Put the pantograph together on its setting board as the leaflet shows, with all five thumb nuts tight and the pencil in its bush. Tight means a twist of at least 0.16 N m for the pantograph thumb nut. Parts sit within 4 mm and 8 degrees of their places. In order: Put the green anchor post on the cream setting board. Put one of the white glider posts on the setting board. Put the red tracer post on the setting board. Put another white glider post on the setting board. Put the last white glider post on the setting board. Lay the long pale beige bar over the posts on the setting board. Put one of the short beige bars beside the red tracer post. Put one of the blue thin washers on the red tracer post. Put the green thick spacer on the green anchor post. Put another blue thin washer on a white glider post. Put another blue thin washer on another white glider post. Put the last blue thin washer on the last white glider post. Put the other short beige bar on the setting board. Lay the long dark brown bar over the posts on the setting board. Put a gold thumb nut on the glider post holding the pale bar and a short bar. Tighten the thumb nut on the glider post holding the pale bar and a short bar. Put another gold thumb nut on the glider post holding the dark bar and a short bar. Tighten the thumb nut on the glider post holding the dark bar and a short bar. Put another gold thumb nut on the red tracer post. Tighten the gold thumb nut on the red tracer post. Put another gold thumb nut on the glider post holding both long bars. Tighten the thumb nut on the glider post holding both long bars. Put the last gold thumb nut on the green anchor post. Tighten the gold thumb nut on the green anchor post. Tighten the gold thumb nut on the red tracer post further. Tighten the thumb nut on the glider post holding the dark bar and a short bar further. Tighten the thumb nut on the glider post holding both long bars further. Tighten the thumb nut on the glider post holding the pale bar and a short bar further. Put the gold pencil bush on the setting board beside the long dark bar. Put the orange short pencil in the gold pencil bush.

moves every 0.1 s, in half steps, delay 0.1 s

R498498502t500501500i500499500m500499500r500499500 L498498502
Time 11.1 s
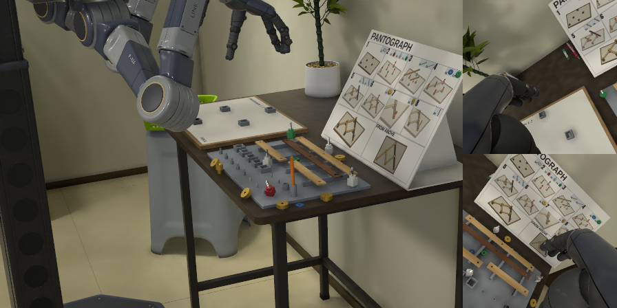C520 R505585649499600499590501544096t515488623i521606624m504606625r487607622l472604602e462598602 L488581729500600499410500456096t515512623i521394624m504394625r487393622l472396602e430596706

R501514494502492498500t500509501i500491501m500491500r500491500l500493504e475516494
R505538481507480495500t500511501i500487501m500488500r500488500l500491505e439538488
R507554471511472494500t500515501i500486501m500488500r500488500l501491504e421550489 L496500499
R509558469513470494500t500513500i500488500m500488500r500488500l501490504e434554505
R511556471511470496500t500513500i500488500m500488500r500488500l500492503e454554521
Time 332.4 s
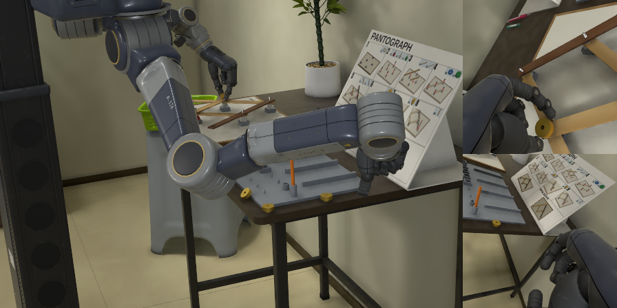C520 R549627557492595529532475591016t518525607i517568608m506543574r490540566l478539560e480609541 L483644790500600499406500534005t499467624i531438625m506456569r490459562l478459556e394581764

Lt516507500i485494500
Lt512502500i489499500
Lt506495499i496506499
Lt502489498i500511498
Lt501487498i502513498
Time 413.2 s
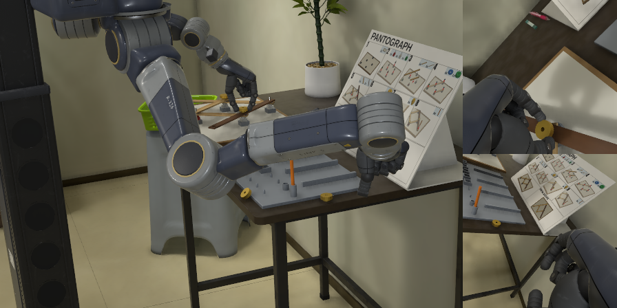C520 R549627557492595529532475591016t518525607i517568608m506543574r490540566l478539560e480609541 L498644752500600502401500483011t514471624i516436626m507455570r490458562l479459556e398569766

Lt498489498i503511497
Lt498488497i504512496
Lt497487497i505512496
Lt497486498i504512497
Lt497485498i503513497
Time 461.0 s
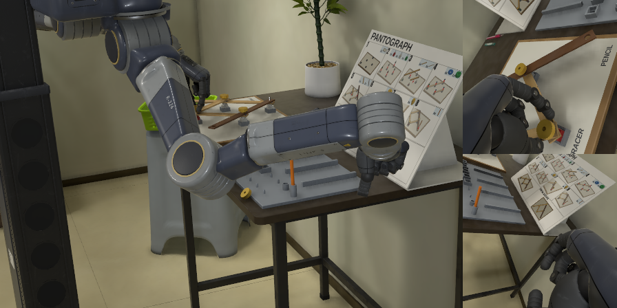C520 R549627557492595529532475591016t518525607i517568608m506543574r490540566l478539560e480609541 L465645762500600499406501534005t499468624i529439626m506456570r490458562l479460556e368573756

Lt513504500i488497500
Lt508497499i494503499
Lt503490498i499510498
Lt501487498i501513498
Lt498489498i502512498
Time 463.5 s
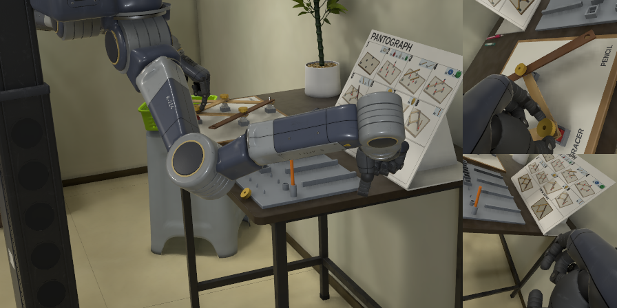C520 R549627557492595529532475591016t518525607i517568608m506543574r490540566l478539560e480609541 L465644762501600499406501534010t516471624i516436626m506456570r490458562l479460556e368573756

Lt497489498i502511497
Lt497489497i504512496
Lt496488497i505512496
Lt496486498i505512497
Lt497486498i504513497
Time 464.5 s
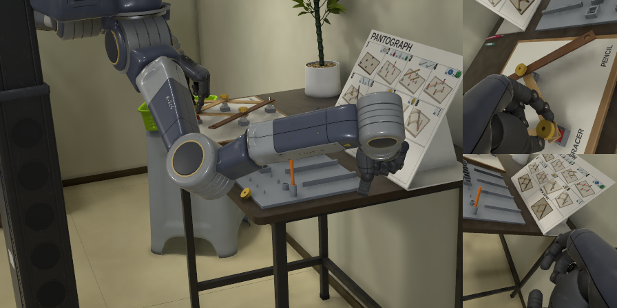C520 R549627557492595529532475591016t518525607i517568608m506543574r490540566l478539560e480609541 L465644761501600499406501534002t501466625i528441626m506456570r490458562l479460556e368573756

Lt499503500i502497500
Lt505507500i495493500
Lt513508500i489492500
Lt516507499i485493499
Lt512503499i490498499
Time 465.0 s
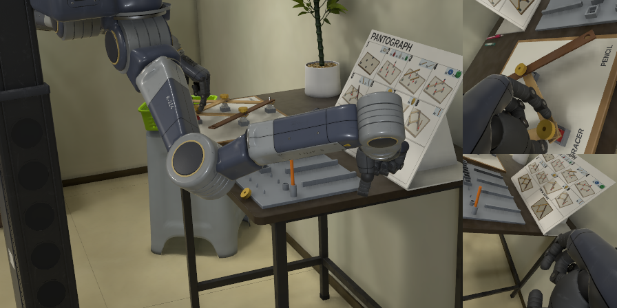C520 R549627557492595529532475591016t518525607i517568608m506543574r490540566l478539560e480609541 L465644762501600499406501534012t506472625i523434626m506456570r490458562l479460556e368573756

Lt506496499i495505499
Lt502490499i500511499
Lt501487498i501513498
Lt498489498
Li502511497
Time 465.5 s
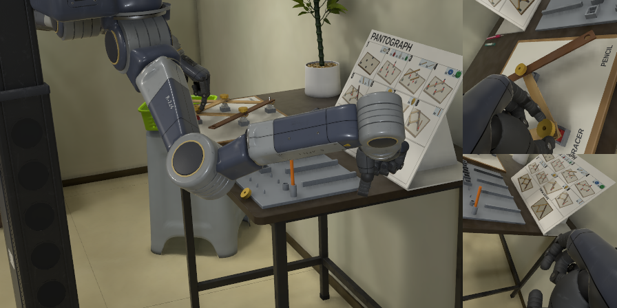C520 R549627557492595529532475591016t518525607i517568608m506543574r490540566l478539560e480609541 L465644762501600499406501534010t515471624i515436626m506456569r490458562l479460556e368573756

Lt497489498i504511497
Lt497488498i505512497
Lt496487498i505512497
Lt497486497i504513496
Lt498485498i503513497
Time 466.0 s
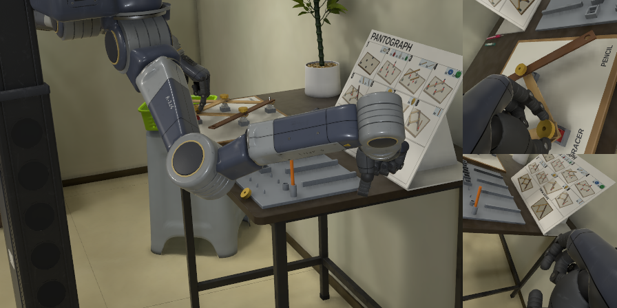C520 R549627557492595529532475591016t518525607i517568608m506543574r490540566l478539560e480609541 L465644761501600499406501534008t508470625i521438626m506456569r490458562l479460556e368573756

Lt500485498i502513497
Lt501486498i499513497
Lt497498499i503502499
Lt495501500i504499500
Lt497502500i504498500
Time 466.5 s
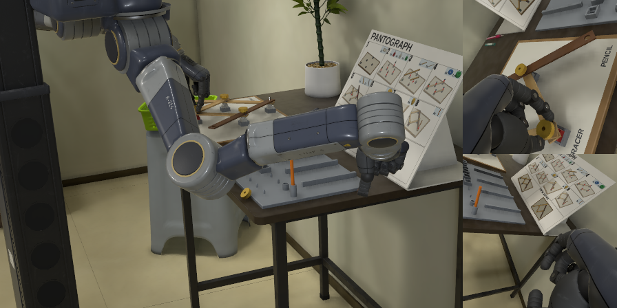C520 R549627557492595529532475591016t518525607i517568608m506543574r490540566l478539560e480609541 L465644761501600499406501534002t501465624i527441626m506456569r490458562l479460556e368573756

Lt502505500i499495500
Lt510508500i491492500
Lt515508500i485492500
Lt514505500i487496500
Lt509499499i493502499
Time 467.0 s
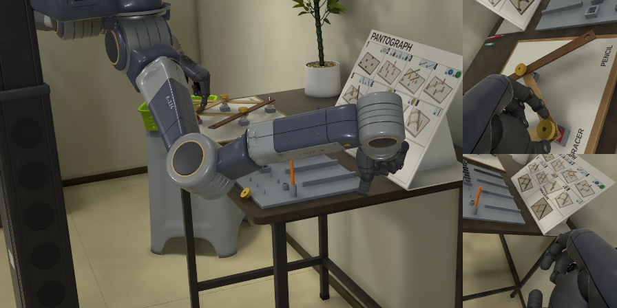C520 R549627557492595529532475591016t518525607i517568608m506543574r490540566l478539560e480609541 L465644762501600499406501534015t510474625i519432626m506456569r490458562l479460556e368573756

Lt504492498i499509498
Lt501487498i501513498
Lt498489498i501512498
Lt497489498
Li503511497
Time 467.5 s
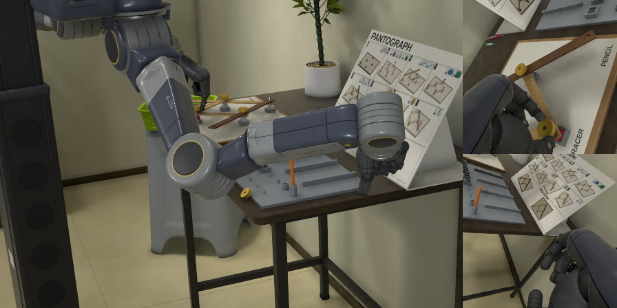C520 R549627557492595529532475591016t518525607i517568608m506543574r490540566l478539560e480609541 L465644762501600499406501534010t515471624i515436626m506456569r490458562l479460556e368573756

Lt497488497i504512496
Lt496487497i505512496
Lt496486498i505513497
Lt497485498i504513497
Lt499485498i503513497
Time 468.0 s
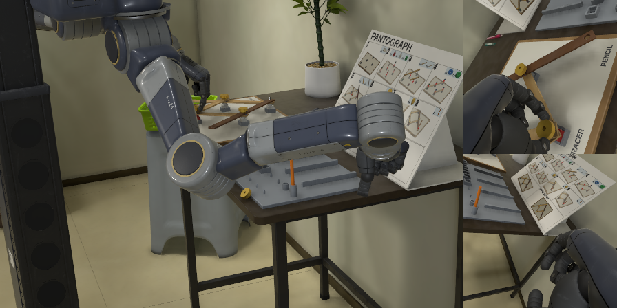C520 R549627557492595529532475591016t518525607i517568608m506543574r490540566l478539560e480609541 L465644762501600499406501534007t506469625i522438626m506456570r490458562l479460556e368573756

Li500513497
Lt497497500i503503500
Lt496500500i504500500
Lt496501500i505499499
Lt500504499i501496499
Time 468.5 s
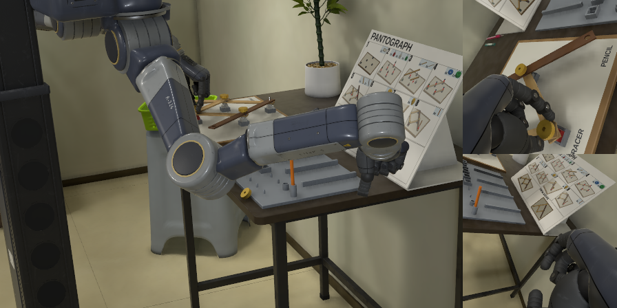C520 R549627557492595529532475591016t518525607i517568608m506543574r490540566l478539560e480609541 L465644761501600499406501534002t499466624i529441626m506456570r490458562l479460556e368573756

L498500500t507507500i494493500
Lt513509500i487492500
Lt515507500i485494500
Lt510501500i490499500
Lt505494499i496506499
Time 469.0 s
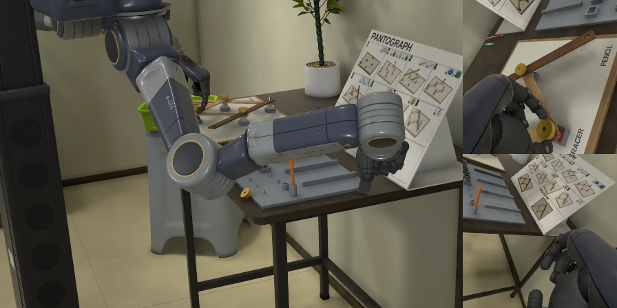C520 R549627557492595529532475591016t518525607i517568608m506543574r490540566l478539560e480609541 L465645762501600499406501534016t512475624i517432626m506456570r490458562l479460556e368573756

Lt502488498i501512498
Lt502487498i502513498
Lt499489498
Lt497490497i502511497
Lt496489497i503512496
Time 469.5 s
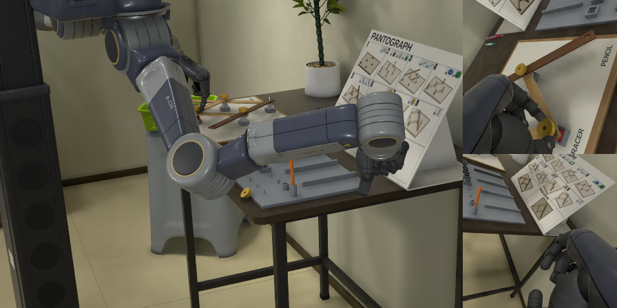C520 R549627557492595529532475591016t518525607i517568608m506543574r490540566l478539560e480609541 L465644762501600499406501534010t515471625i515436626m506456569r490458562l479460556e368573756

Lt496488497i504512496
Lt496487498i505512497
Lt497486498i505513497
Lt498485498
Lt500485498i501513497
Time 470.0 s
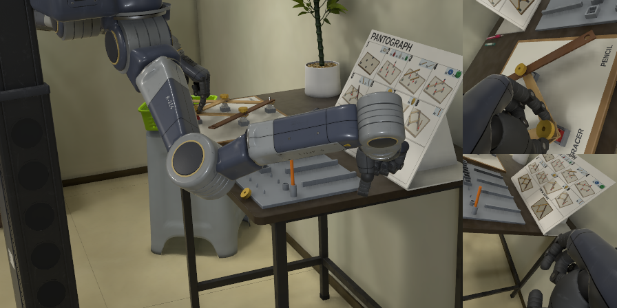C520 R549627557492595529532475591016t518525607i517568608m506543574r490540566l478539560e480609541 L465644761501600499406501534006t505469624i524439626m506456570r490458562l479460556e368573756

hold
Lt496498500i504502500
Lt495501500i505499500
Lt497503500i503498500
Lt503506500i497494500
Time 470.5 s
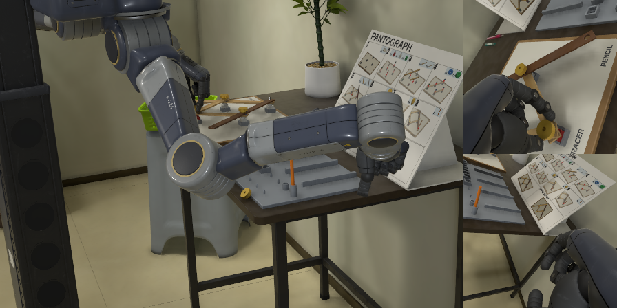C520 R549627557492595529532475591016t518525607i517568608m506543574r490540566l478539560e480609541 L465644762501600499406501534003t498466625i530441626m506456570r490458562l479460556e368573756

Lt511508500i490492500
Lt516508500i486493500
Lt513504499i488497499
Lt508497499i494504499
Lt503490498i499510498
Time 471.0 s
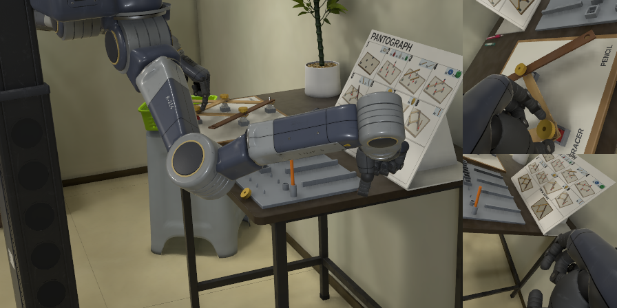C520 R549627557492595529532475591016t518525607i517568608m506543574r490540566l478539560e480609541 L465645762501600499406501534015t514474624i516433626m506456570r490458562l479460556e368573756

Lt501487498i501513498
Lt498489498
Li502511497
Lt497489498i503512497
Lt497488497i505512496
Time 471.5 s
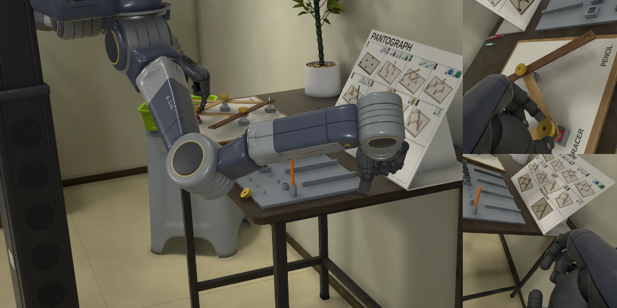C520 R549627557492595529532475591016t518525607i517568608m506543574r490540566l478539560e480609541 L465644761501600499406501534010t513471624i515436626m506456569r490458562l479460556e368573756

Lt496487497
Lt497486498i505513497
Lt498485498i504513497
Li503513497
Lt501486498i500513497
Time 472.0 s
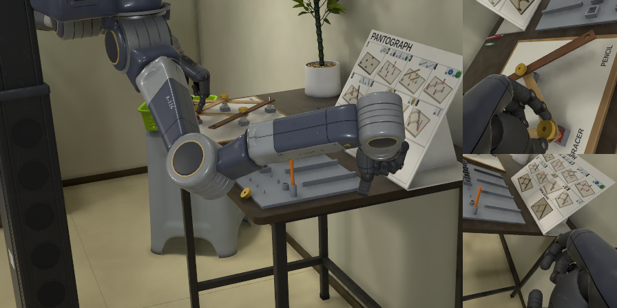C520 R549627557492595529532475591016t518525607i517568608m506543574r490540566l478539560e480609541 L465644762501600499406501534005t504468625i525440626m506456569r490458562l479460556e368573756

Lt497497500i503502500
Lt495500500i504500500
Lt496502500i504498499
Lt500505500i499495500
L498500500t508508500i492492500
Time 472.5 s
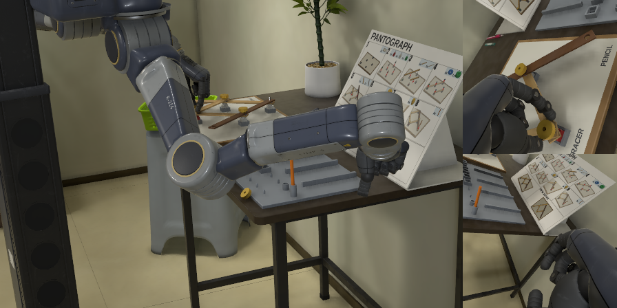C520 R549627557492595529532475591016t518525607i517568608m506543574r490540566l478539560e480609541 L465644762501600499406501534003t498466624i530441626m506456569r490458562l479460556e368573756

Lt514508500i486492500
Lt515506500i486495500
Lt510500499i492501499
Lt505493499i498508499
Lt502488498i501513498
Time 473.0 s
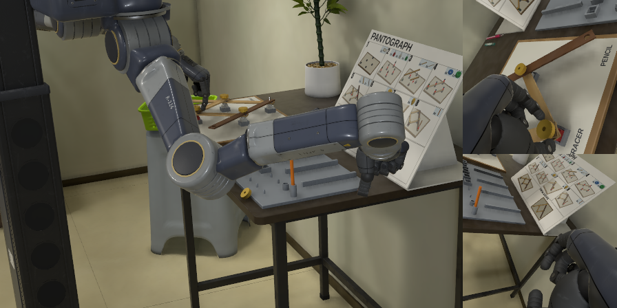C520 R549627557492595529532475591016t518525607i517568608m506543574r490540566l478539560e480609541 L465645762501600499406501534014t515474624i515433626m506456569r490458562l479460556e368573756

Lt499488498i502512498
Lt498489497
Lt497489497i502511497
Lt497488498i503511497
Lt496488498i504512497
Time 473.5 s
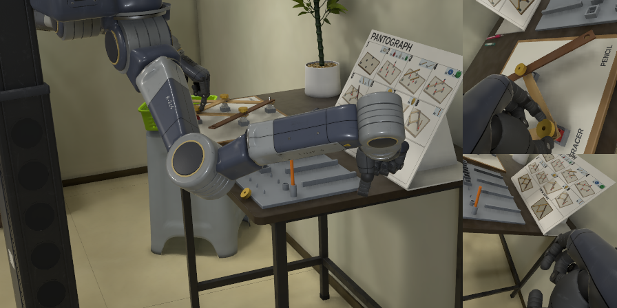C520 R549627557492595529532475591016t518525607i517568608m506543574r490540566l478539560e480609541 L465645761501600499406501534010t513471624i516436626m506456569r490458562l479460556e368573756

Lt496487498i505513497
Lt497486498i505513497
Lt499485498i504514497
Lt500485498
Lt497496499i503503499
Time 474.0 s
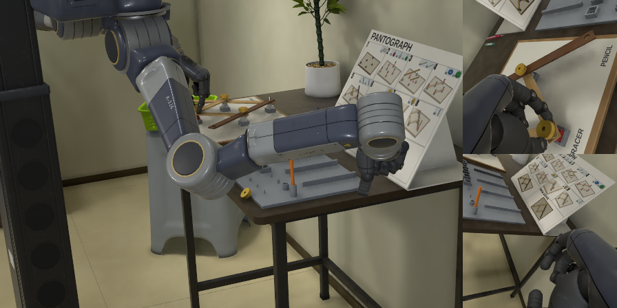C520 R549627557492595529532475591016t518525607i517568608m506543574r490540566l478539560e480609541 L465644761501600499406501534004t503467625i526440626m506456569r490458562l479460556e368573756

Lt496499499i503500499
Lt496502500i504499500
Lt498503500i501497500
Lt505507500i495494500
Lt512508500i488492500
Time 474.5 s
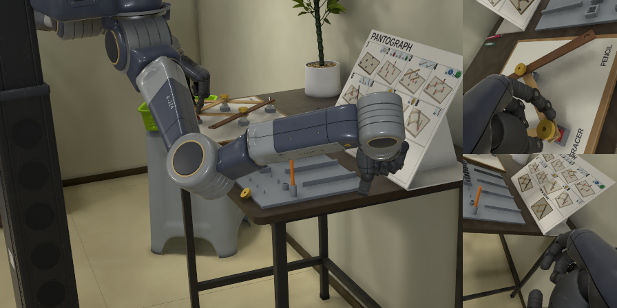C520 R549627557492595529532475591016t518525607i517568608m506543574r490540566l478539560e480609541 L465645762501600499406501534004t498467624i531440626m506456569r490458562l479460556e368573756

Lt516507500i485493500
Lt512503500i489498500
Lt507496499i496505499
Lt502490498i500511498
Lt501487498i502513498
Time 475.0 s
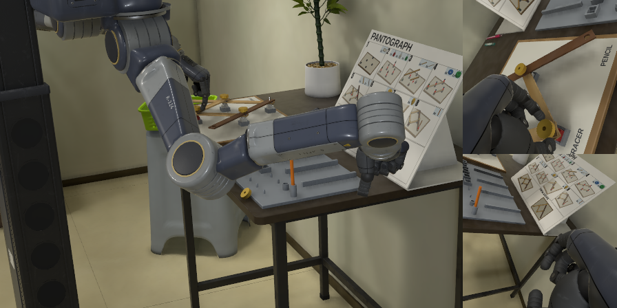C520 R549627557492595529532475591016t518525607i517568608m506543574r490540566l478539560e480609541 L465645762501600499406501534014t515474624i515433626m506456569r490458562l479460556e368573756

Lt498489498
Lt497489498i502511497
Lt497489497i503512496
Lt496488497i504512496
Lt496487498i505512497
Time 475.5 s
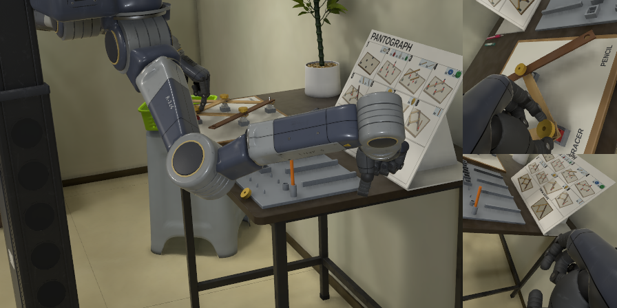C520 R549627557492595529532475591016t518525607i517568608m506543574r490540566l478539560e480609541 L465645761501600499406501534010t513471624i516436626m506456569r490458562l479460556e368573756

Lt497486498i505513497
Lt498485498i503513497
Lt500485498i501513497
Li500513496
Lt497498500i504502500
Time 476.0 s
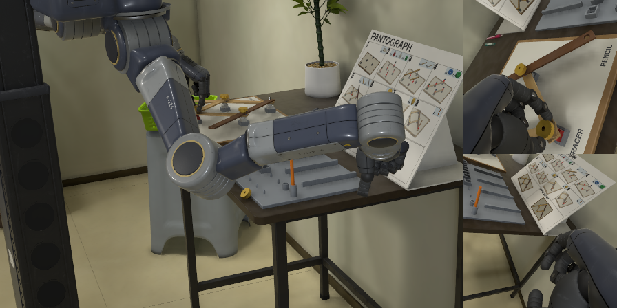C520 R549627557492595529532475591016t518525607i517568608m506543574r490540566l478539560e480609541 L465644761501600499406501534003t502466624i526440626m506456570r490458562l479460556e368573756

Lt496501500i505499500
Lt497503500i503497500
Lt502506500i498494500
Lt509508500i491492500
Lt515508500i486493500
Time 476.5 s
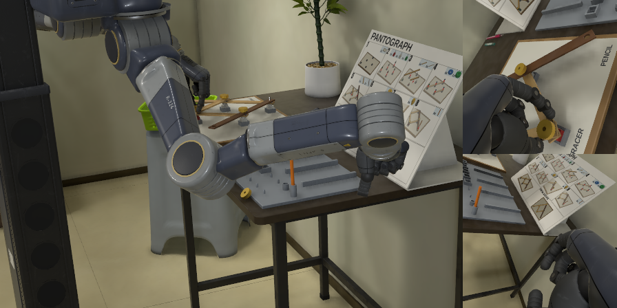C520 R549627557492595529532475591016t518525607i517568608m506543574r490540566l478539560e480609541 L465645762501600499406501534005t499467624i530439626m506456570r490458562l479460556e368573756

Lt514504500i487497500
Lt509499499i493502499
Lt504492498i498509498
Lt501488498i501513498
Lt498489498i501512498
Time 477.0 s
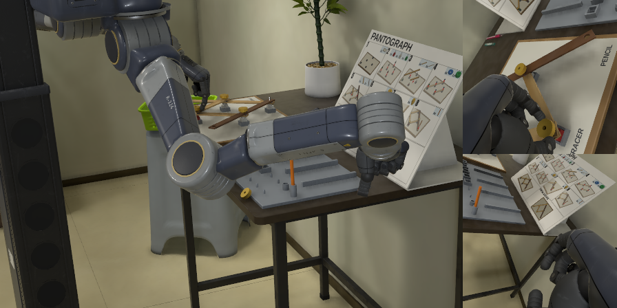C520 R549627557492595529532475591016t518525607i517568608m506543574r490540566l478539560e480609541 L465645762501600499406501534012t515472624i515435625m506456569r490458562l479460556e368573756

hold
L498500500t497489498i503511497
Lt497488497i504511496
Lt496487497i505512496
Lt496486498i505512497
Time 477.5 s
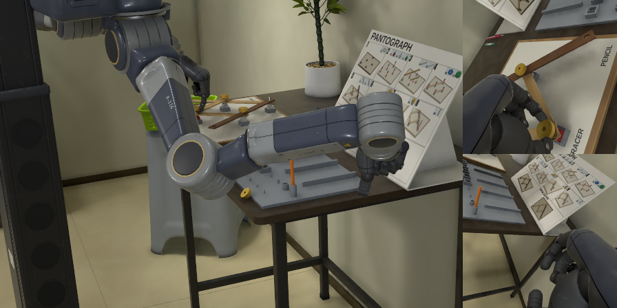C520 R549627557492595529532475591016t518525607i517568608m506543574r490540566l478539560e480609541 L465645761501600499406501534010t511471624i518437626m506456570r490458562l479460556e368573756

Lt497485498i504513497
Lt499485498i503513497
Li501513497
Lt497497500i503503500
Lt496500500i504500500
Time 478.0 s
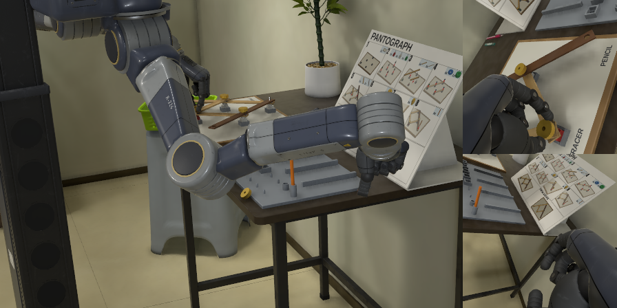C520 R549627557492595529532475591016t518525607i517568608m506543574r490540566l478539560e480609541 L465645761501600499406501534002t502465624i527441626m506456570r490458562l479460556e368573756

Lt495502500i504498500
Lt499504500i500496500
Lt506507500i494493500
Lt513508500i487492500
Lt516507500i486494500
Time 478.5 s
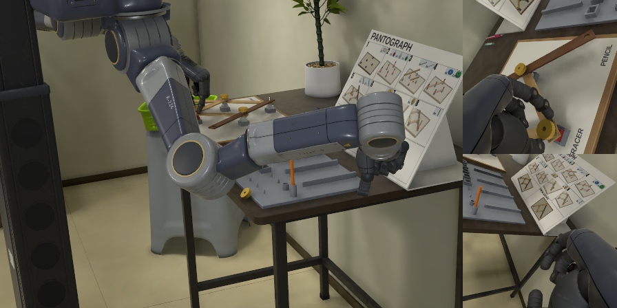C520 R549627557492595529532475591016t518525607i517568608m506543574r490540566l478539560e480609541 L465645762501600499406501534009t502470625i527436626m506456570r490458562l479460556e368573756

Lt511501499i490500499
Lt506494499i497507499
Lt502488498i501512498
Lt501488498i502512498
Lt498489497i501511497
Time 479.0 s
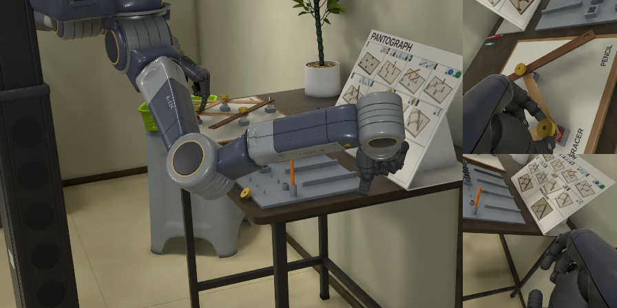C520 R549627557492595529532475591016t518525607i517568608m506543574r490540566l478539560e480609541 L465645762501600499406501534010t515471624i516436626m506456569r490458562l479460556e368573756

Li502511497
Lt497489498i503512497
Lt497488498i504512497
Lt496488498i504512497
Lt497487497i504513496
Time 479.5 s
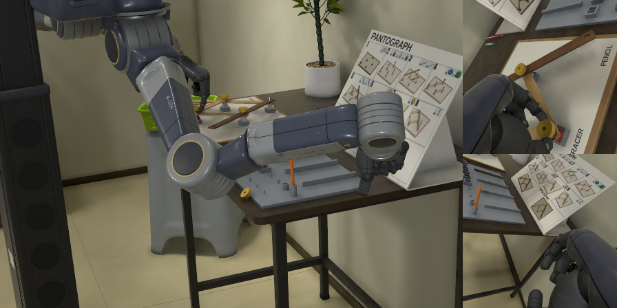C520 R549627557492595529532475591016t518525607i517568608m506543574r490540566l478539560e480609541 L465645761501600499406501534009t511471625i518437626m506456569r490458562l479460556e368573756

Lt498486497
Lt500486498i502513497
Li500512497
Lt497500500i503500500
Lt496503500i503497500
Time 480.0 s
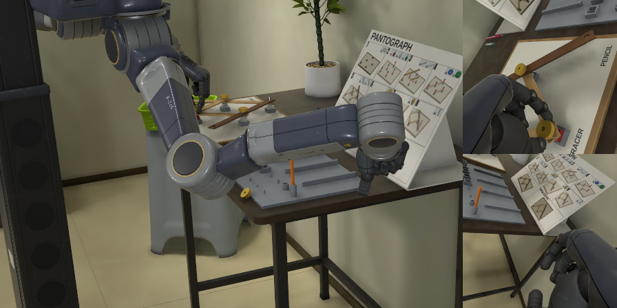C520 R549627557492595529532475591016t518525607i517568608m506543574r490540566l478539560e480609541 L465645761501600499406501534004t503467624i526440626m506456569r490458562l479460556e368573756

Lt498504500
Lt503505500i497495500
Lt510506500i491494500
Lt513505500i487495500
Lt511502500i490499500
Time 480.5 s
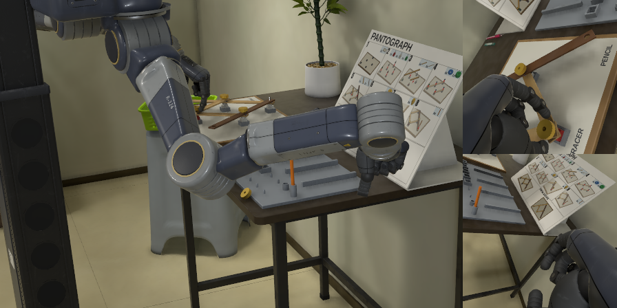C520 R549627557492595529532475591016t518525607i517568608m506543574r490540566l478539560e480609541 L465645762501600499406501534013t507473624i522433626m506456569r490458562l479460556e368573756

Lt507496499i496504499
Lt503490498i500510498
Lt501487497i502513497
Lt498489498i502512498
hold
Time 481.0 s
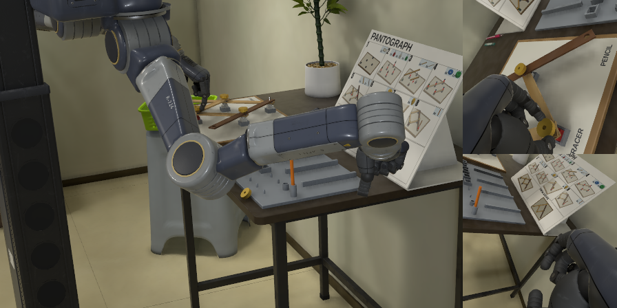C520 R549627557492595529532475591016t518525607i517568608m506543574r490540566l478539560e480609541 L465645762501600499406501534010t515471624i515436626m506456569r490458562l479460556e368573756

Lt498490498i501511497
Li501511497
Lt499489498i502511497
Li503511497
Lt499489497
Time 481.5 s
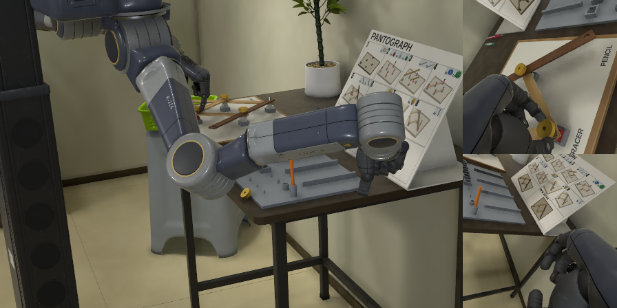C520 R549627557492595529532475591016t518525607i517568608m506543574r490540566l478539560e480609541 L465645762501600499406501534010t513471625i516436626m506456569r490458562l479460556e368573756

Lt499489497
hold
Lt499500500i501500500
Lt499503500i501496500
Lt499504500
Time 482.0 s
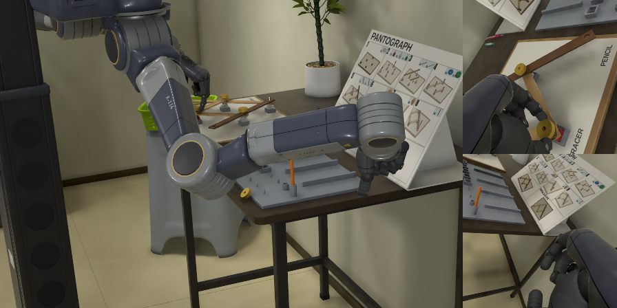C520 R549627557492595529532475591016t518525607i517568608m506543574r490540566l478539560e480609541 L465645761501600499406501534010t511471624i518436626m506456570r490458562l479460556e368573756

Lt501503499i500497499
Lt503502500i498498500
Lt504501500i496499500
Lt505501500
Lt503497499i499503499
